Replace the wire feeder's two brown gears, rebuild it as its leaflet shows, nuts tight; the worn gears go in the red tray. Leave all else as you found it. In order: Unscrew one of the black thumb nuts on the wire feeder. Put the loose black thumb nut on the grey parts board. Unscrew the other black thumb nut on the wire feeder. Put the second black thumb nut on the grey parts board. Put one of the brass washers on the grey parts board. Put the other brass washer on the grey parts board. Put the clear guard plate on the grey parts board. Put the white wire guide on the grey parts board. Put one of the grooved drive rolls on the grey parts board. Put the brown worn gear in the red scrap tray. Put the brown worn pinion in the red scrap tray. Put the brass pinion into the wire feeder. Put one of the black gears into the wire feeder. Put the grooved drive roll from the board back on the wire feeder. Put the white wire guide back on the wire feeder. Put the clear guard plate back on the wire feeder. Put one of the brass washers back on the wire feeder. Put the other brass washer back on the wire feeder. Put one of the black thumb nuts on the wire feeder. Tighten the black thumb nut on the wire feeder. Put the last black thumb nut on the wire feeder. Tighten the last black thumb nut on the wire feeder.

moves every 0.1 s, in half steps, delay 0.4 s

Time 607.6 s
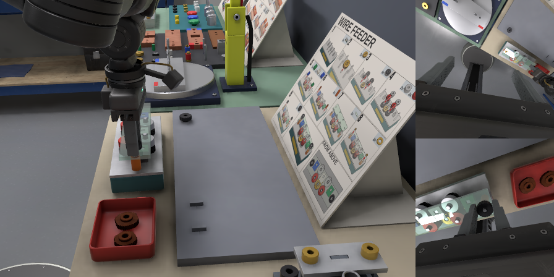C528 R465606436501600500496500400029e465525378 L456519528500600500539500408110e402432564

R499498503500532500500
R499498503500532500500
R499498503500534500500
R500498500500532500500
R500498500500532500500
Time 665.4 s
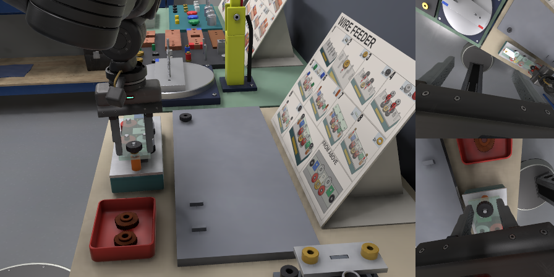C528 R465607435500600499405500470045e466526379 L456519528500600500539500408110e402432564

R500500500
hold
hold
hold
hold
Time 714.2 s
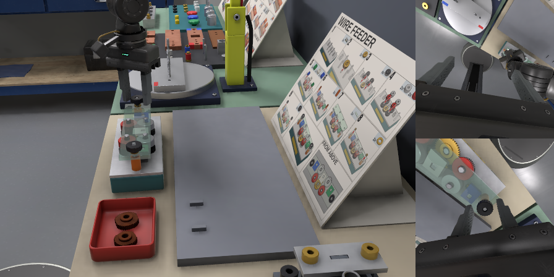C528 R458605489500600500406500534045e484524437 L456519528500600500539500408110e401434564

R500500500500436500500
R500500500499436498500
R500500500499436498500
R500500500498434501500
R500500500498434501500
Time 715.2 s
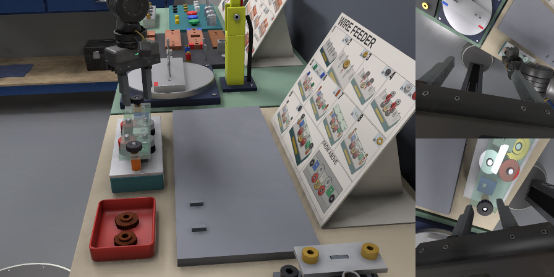C528 R458605489500600500432500427045e484523438 L456519528500600500539500408110e401434564

R500498500500434500500
R500498500500434500500
R500500500500434500500
R500500500500436500500
R500500500500436500500
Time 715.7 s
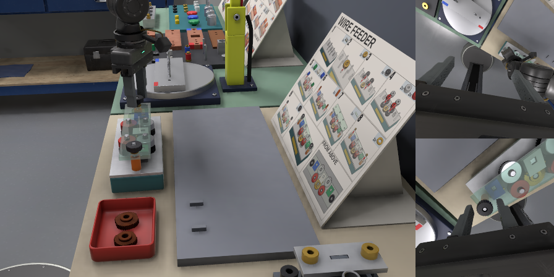C528 R458605489500600500483500401045e484522438 L456519528500600500539500408110e401434564

R499500498500434500500
R497500499500434500500
R500498500500436500500
R501498502500434500500
R501500502500440500500
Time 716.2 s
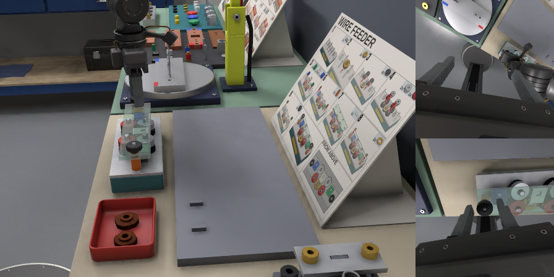C528 R458605489500600500540500408045e484522438 L456519528500600500539500408110e401434564

R498500501500464500500
R498500501500486500500
hold
hold
hold
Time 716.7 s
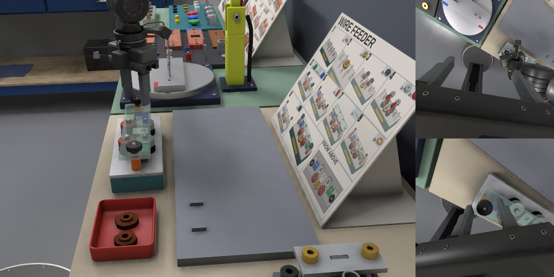C528 R458605489500600500582500443045e484521438 L456519528500600500539500408110e401434564

hold
hold
R500500500500500500497
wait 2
R499500498500500500497
hold
R500500500500500500497
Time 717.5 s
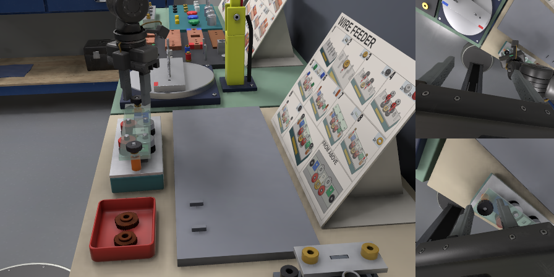C528 R458605489500600500583500445042e484521438 L456519528500600500539500408110e401434564

hold
R500500500500500500497
hold
R500500500500500500497
hold
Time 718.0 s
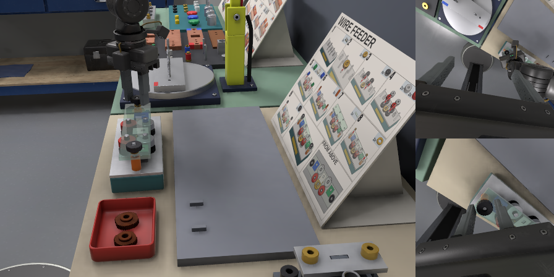C528 R458605489500600500583500445036e484521438 L456519528500600500539500408110e401434564

R500500500500500500497
hold
R500498500500500500497
hold
hold
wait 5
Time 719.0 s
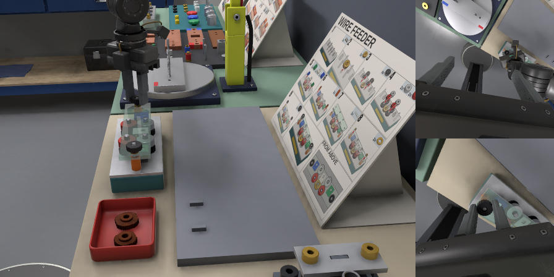C528 R458605489500600500583500445029e484521438 L456519528500600500539500408110e401434564

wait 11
R500498500500508500500
R500498500500536500500
R500500500500566500500
R500500500500582500500
R500500500500584500500
R500500500500584500500
R500500500500584500500
R500500500500586500500
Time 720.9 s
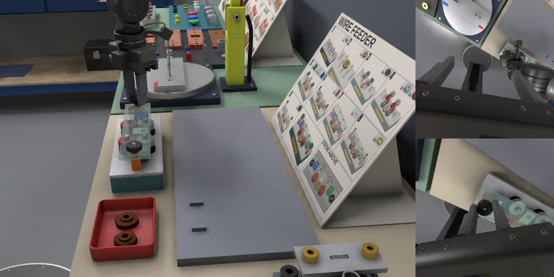C528 R458605489500600500563500422029e484522438 L456519528500600500539500408110e401434564

R500500500500586500500
R500500500500584500500
R500500500500584500500
R500500500500584500500
R500500500500584500500
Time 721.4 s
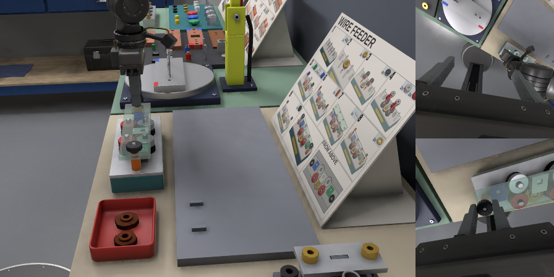C528 R458605489500600500492500400029e484524438 L456519528500600500539500408110e401434564

R500500500500584500500
R500500500502584499500
R500500500502584499500
R500500500500584500500
R500500500500584500500
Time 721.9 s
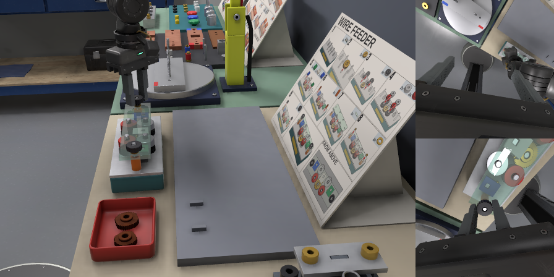C528 R458605489500600500427500432029e484524438 L456519528500600500539500408110e401434564

R500500500500584500500
R500500500500586500500
R500500500500584500500
R500500500500576500500
R500500500500548500500
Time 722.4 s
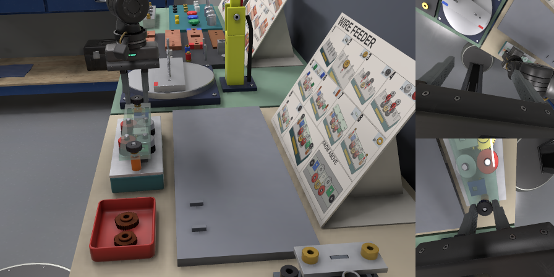C528 R458605489500600500400500500029e484525437 L456519528500600500539500408110e401434564

hold
hold
R500500500500500500516
hold
hold
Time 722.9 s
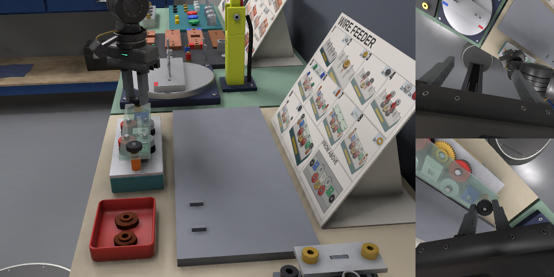C528 R458606489500600500417500555029e484524438 L456519528500600500539500408110e401434564

hold
hold
hold
hold
hold
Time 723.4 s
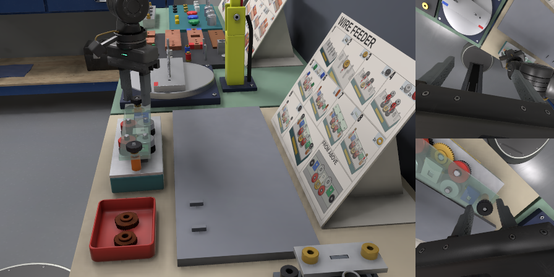C528 R458606489500600500417500555045e484524438 L456519528500600500539500408110e401434564

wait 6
R500500500500494500500
R500500500500472500500
R500500500500450500500
R500500500500438500500
R500500500500434500500
R500498500500434500500
R499498498500434500500
R497500499500434500500
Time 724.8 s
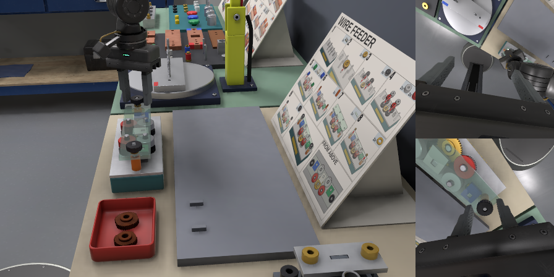C528 R458606489500600500404500529045e484524438 L456519528500600500539500408110e401434564

R498500501500434500500
R500500500499436498500
R500500500499436498500
R500500500500434500500
R500500500498434501500
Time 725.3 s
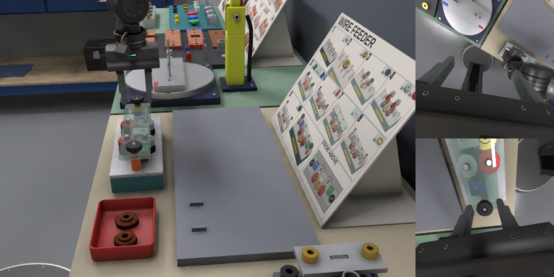C528 R458606489500600500404500471045e484524437 L456519528500600500539500408110e401434564

R500500500498434501500
R498500501500436500500
R498500501500436500500
R500500500500434500500
R500500500500434500500
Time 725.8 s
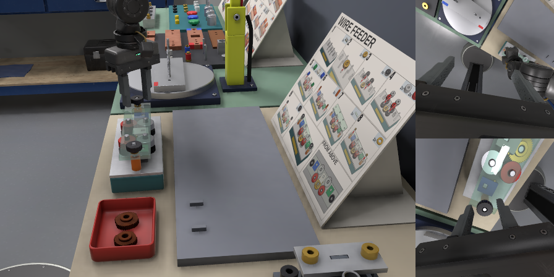C528 R458606489500600499436500423045e484523438 L456519528500600500539500408110e401434564

R500500500500434500500
R500498500500436500500
R500498500500436500500
R500500500500436500500
R500500500500436500500
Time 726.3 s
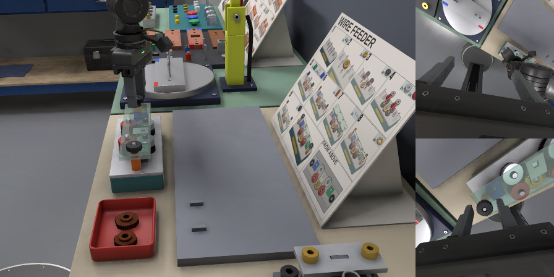C528 R458606489501600500489500401045e484523438 L456519528500600500539500408110e401434564

R500500500500434500500
R500500500500434500500
R501500502500434500500
R501498502500436500500
R500498500500440500500
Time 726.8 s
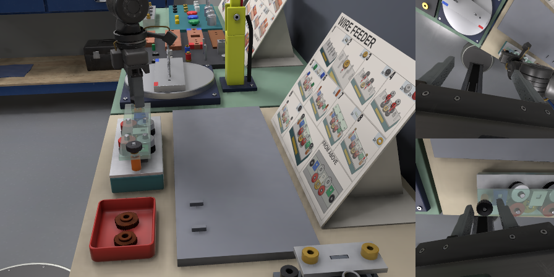C528 R458606489501600500545500411045e484522438 L456519528500600500539500408110e401434564

R500500500500462500500
hold
hold
R497500499
hold
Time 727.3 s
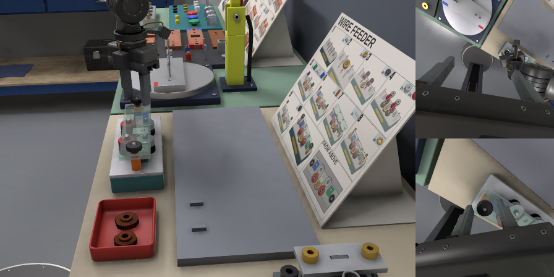C528 R458605489501600500583500444045e484521438 L456519528500600500539500408110e401434564

hold
hold
R500500500500500500497
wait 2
R500500500500500500497
R500500500500500500497
R500498500500500500497
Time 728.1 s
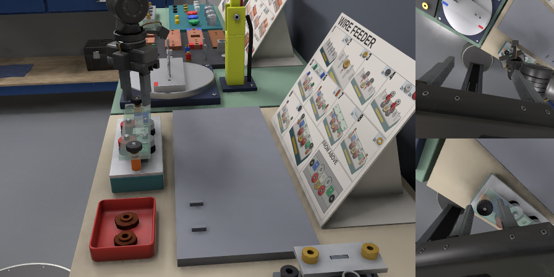C528 R458606489501600500583500445045e484521438 L456519528500600500539500408110e401434564

R500498500500500500497
R500500500500500500497
R500500500500500500497
R498500501500500500497
R498500501500500500497
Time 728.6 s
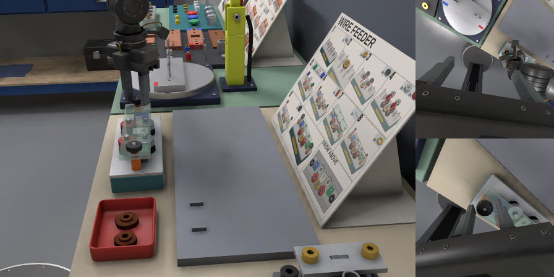C528 R458605489500600500583500445036e484521438 L456519528500600500539500408110e401434564

R500500500500500500497
R500500500500500500497
hold
R500500500500500500497
hold
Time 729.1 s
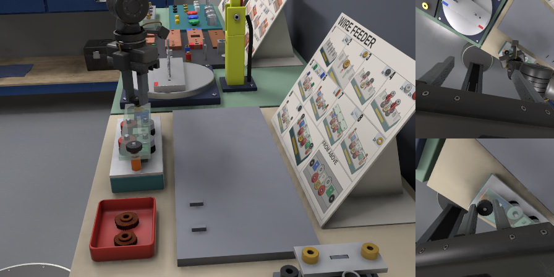C528 R458606489501600500583500445029e484521438 L456519528500600500539500408110e401434564

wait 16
R500500500500508500500
R500500500500536500500
R500500500500566500500
R500500500500582500500
R500500500500584500500
R500500500500584500500
R500500500500584500500
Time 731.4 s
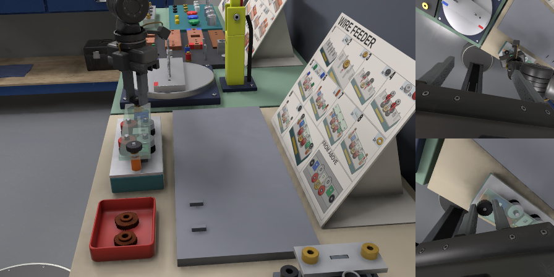C528 R458606489500600500573500432029e484522438 L456519528500600500539500408110e401434564

R500500500500584500500
R500500500500584500500
R500500500500584500500
R500500500502584499500
R500500500502584499500
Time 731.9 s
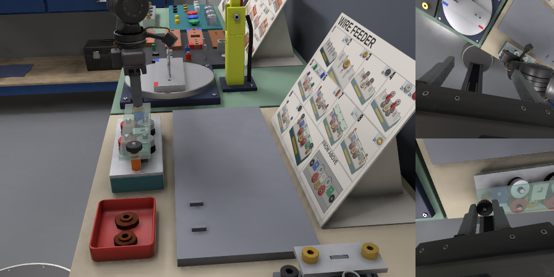C528 R458606489500600500508500400029e484524438 L456519528500600500539500408110e401434564

R500500500500584500500
R500500500500584500500
R500500500500584500500
R500500500500584500500
R500500500500584500500
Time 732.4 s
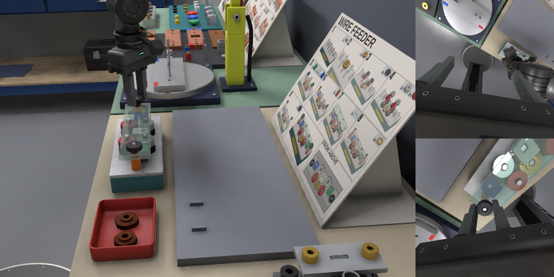C528 R458606489500600500437500422029e484525437 L456519528500600500539500408110e401434564

R500500500500582500500
R500500500500584500500
R500500500500584500500
R500500500500584500500
R500500500500578500500
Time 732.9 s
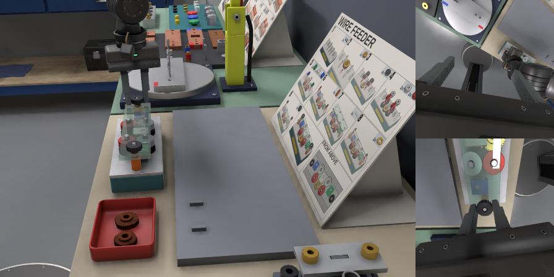C528 R458606489500600500401500485029e484525438 L456519528500600500539500408110e401434564

R500500500502550499500
hold
R500500500500502500500
hold
R500500500500500500516
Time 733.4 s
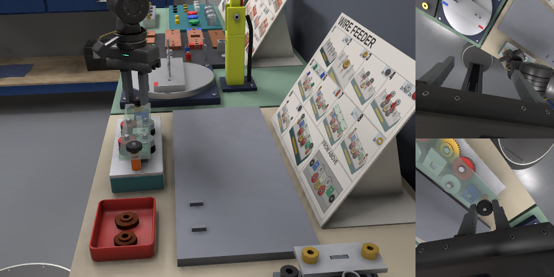C528 R458606489500600500415500553029e484525438 L456519528500600500539500408110e401434564

hold
hold
hold
hold
hold
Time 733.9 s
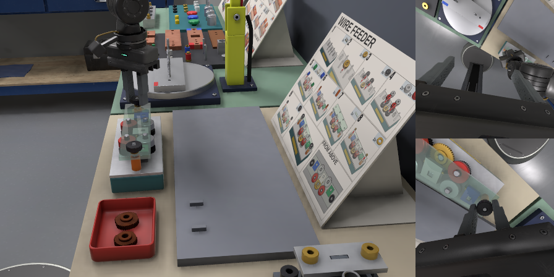C528 R458606489500600500417500556029e484525437 L456519528500600500539500408110e401434564

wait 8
R500500500500494500500
R500500500500472500500
R500500500500450500500
R500500500500436500500
R500500500500434500500
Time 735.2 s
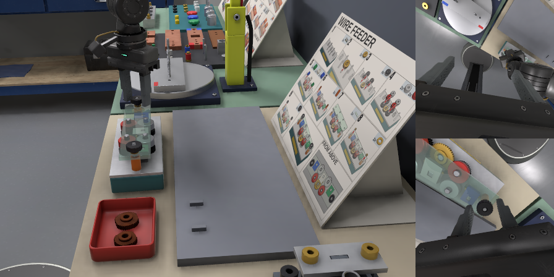C528 R458606489500600500416500554045e484525437 L456519528500600500539500408110e401434564

R500498500500436500500
R498498501500434500500
R498500501500434500500
R500500500499434498500
R500500500499436498500
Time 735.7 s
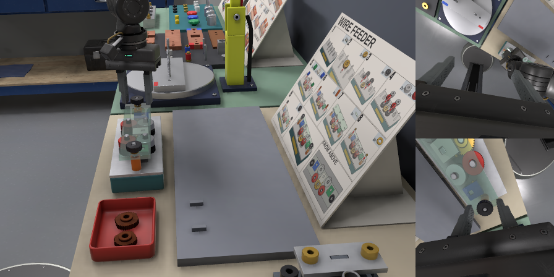C528 R458606489500600500400500506045e484524437 L456519528500600500539500408110e401434564

R499500498500436500500
R500500500498436501500
R500500500498434501500
R498500501500434500500
R498500501500436500500
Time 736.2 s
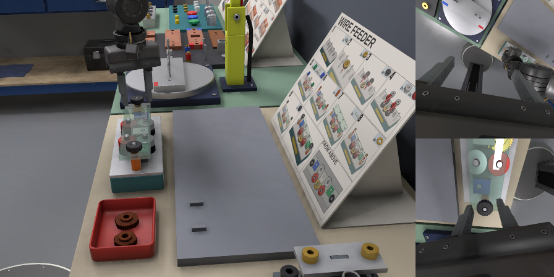C528 R458606489500600500413500450045e484524438 L456519528500600500539500408110e401434564

R500500500500436500500
R500500500500434500500
R499500498500434500500
R500498500500436500500
R500498500500436500500
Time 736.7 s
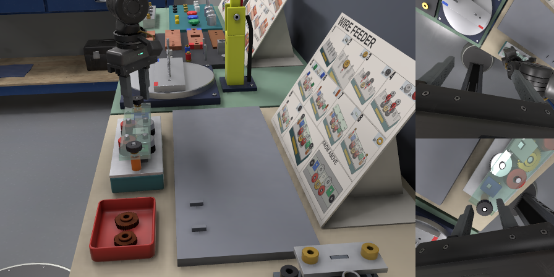C528 R458606489500600500455500411045e484523438 L456519528500600500539500408110e401434564

R500500500500436500500
R500500500500434500500
R500500500500434500500
R500500500500436500500
R500500500500436500500
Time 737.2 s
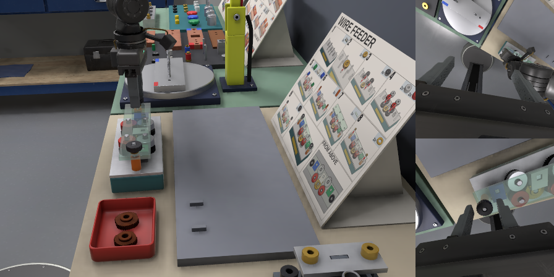C528 R458606489501600500512500401045e484522438 L456519528500600500539500408110e401434564

R501500502500434500500
R501500502500434500500
R500498500500442500500
R500498500500464500500
hold
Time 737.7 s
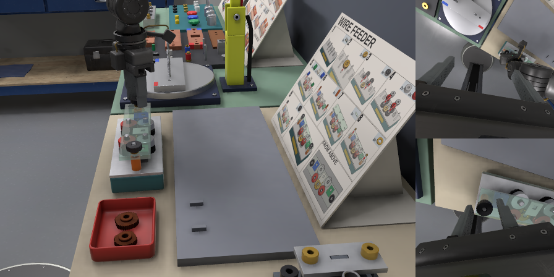C528 R458606489501600500565500424045e484522438 L456519528500600500539500408110e401434564

hold
R497500499
hold
hold
hold
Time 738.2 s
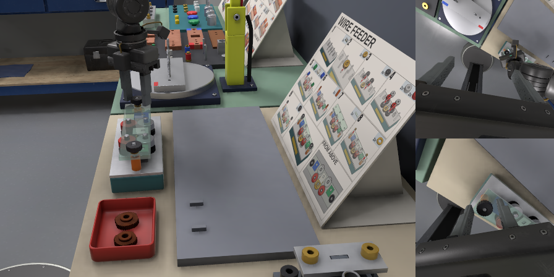C528 R458606489501600500583500444045e484521438 L456519528500600500539500408110e401434564

R500500500500500500497
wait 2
R500500500500500500497
hold
R500500500500500500497
hold
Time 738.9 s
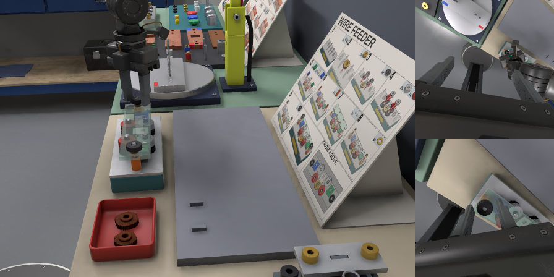C528 R458606489501600500583500444042e484522438 L456519528500600500539500408110e401434564

R500500500500500500497
hold
R500500500500500500497
hold
R498500501500500500497
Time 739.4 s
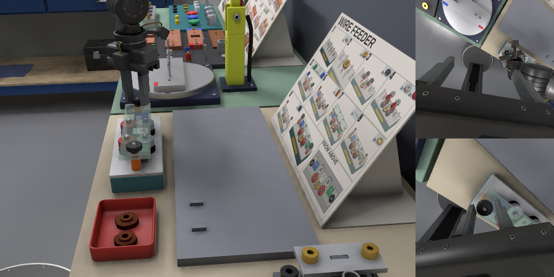C528 R458606489500600500583500444033e484522438 L456519528500600500539500408110e401434564

hold
R500500500500500500497
hold
hold
hold
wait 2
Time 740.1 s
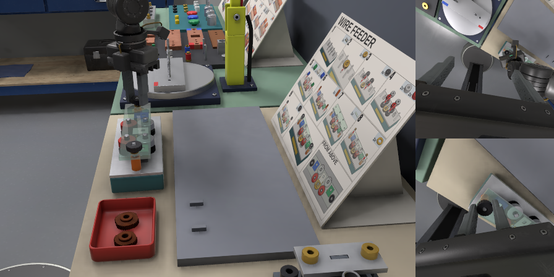C528 R458606489500600500583500444029e484522438 L456519528500600500539500408110e401434564

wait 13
R500500500500508500500
R500500500500536500500
R500500500500566500500
R500500500500580500500
R500500500500584500500
R500500500500584500500
R500500500500584500500
R500500500500584500500
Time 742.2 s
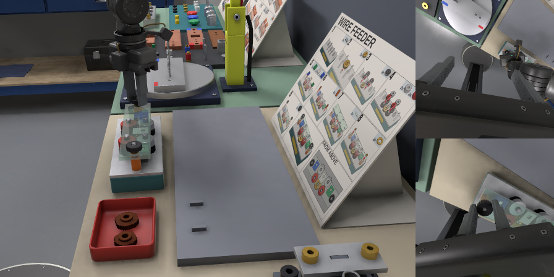C528 R458606489500600500562500421029e484523438 L456519528500600500539500408110e401434564

R500500500500584500500
R500500500500584500500
R500500500500586500500
R500500500500584500500
R500500500500584500500
